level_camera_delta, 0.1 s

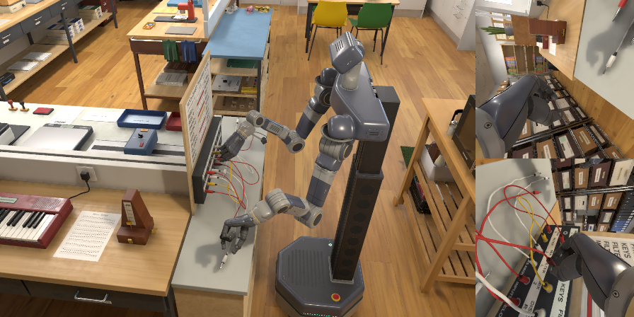R -77 1047 1367, -68 72 13, -19 0 -98, 0, tips 13 36 124, 16 59 125, 6 45 63, -10 43 56, -22 42 51. L -36 1033 836, -33 71 -62, 89 0 -46, 13, tips 15 -27 125, 16 -67 125, 6 -44 74, -10 -40 66, -21 -39 60. Base. Camera 1222, 0 61 79, 100 1 0

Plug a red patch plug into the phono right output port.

R504500498500500500499t501507498i501494498m500500500r500500500l500500500 L500500500500500500501i500500500m500500500r500500500l500500500 B500500500
